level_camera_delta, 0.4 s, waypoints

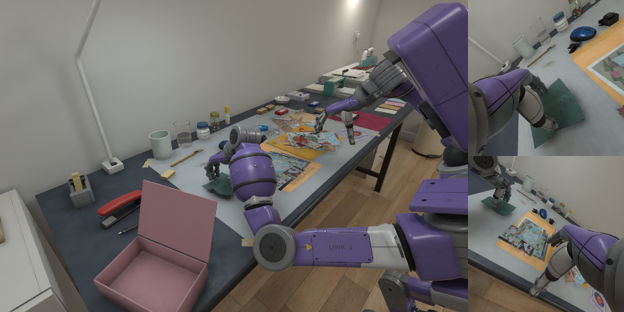R 305 353 708, 0 100 0, -71 0 71, 96, tips 15 -12 123, 21 106 124, 4 106 125, -13 107 122. L -48 492 684, 0 100 0, 73 0 -68, 70, tips 15 -5 125, 21 -90 126, 4 -89 125, -12 -90 122. Camera 526, -2 51 86, 100 4 0

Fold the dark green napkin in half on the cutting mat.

R500500500t500500500 L497502503500494500509t500505500i500496500m500496500r500496500
